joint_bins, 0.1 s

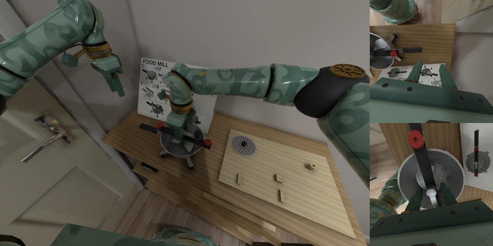R joints 104 0 -99 83 -112 99 -21, 447 65 125, 0 0 -100, 96 -30 0, 46. L joints 98 51 -69 90 147 -143 -116, 514 318 244, 0 -1 -100, 52 85 -1, 42. Torso joints 318. Base. Camera 153 12 494, 68 10 -73, 14 -99 0

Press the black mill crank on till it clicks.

128 128 128 128 128 128 128 105 128 128 128 128 128 128 128 98 128 128 128 128
